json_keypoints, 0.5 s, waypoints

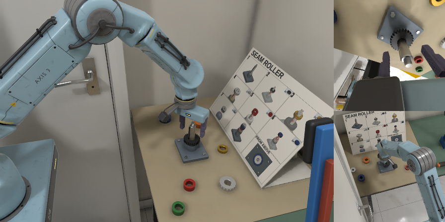R 606 145 100, 0 0 -100, 66 -75 0, 64. Base. Camera 384 -504 668, 20 78 -60, 97 -24 0
{"arm": {"points": [606.3, 144.8, 220.3, 578.3, 175.7, 100.3, 633.8, 113.3, 100.4]}, "base": [0.0, 0.0, 0.000]}

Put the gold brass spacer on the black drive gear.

{"arm": {"points": [615.1, 144.4, 268.8, 591.9, 178.9, 148.7, 638.1, 109.3, 148.8]}, "base": [0.0, -0.1, 0.000]}
